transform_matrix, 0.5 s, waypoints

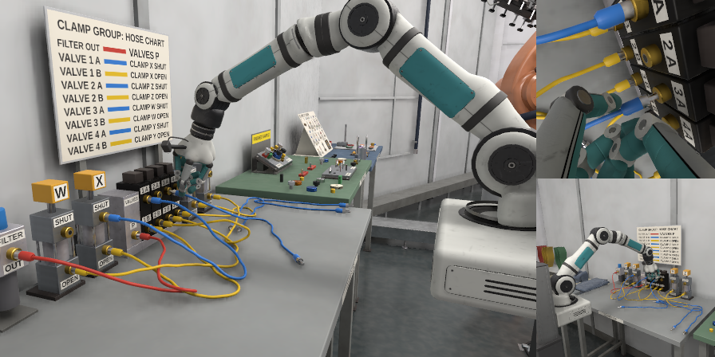R 784 -42 135, 33 5 -94, 35 -93 7, 29, tips 0 -21 147, -20 6 93, 16 22 147, -12 16 147, 12 3 124. Base. Camera 159 806 393, 40 -89 -22, -91 -41 1
matrix: 0.877 0.348 0.332 0.784 0.352 -0.935 0.051 -0.042 0.328 0.072 -0.942 0.135; gripper: 0.029; thumb: 0.000 -0.021 0.147; index: -0.020 0.006 0.093; middle: 0.016 0.022 0.147; ring: -0.012 0.016 0.147; little: 0.012 0.003 0.124
base: 0.000 0.000 0.000

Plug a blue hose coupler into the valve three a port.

matrix: 0.811 0.375 0.450 0.777 0.390 -0.919 0.063 -0.044 0.437 0.125 -0.891 0.131; thumb: 0.000 -0.020 0.146; little: 0.012 0.004 0.124
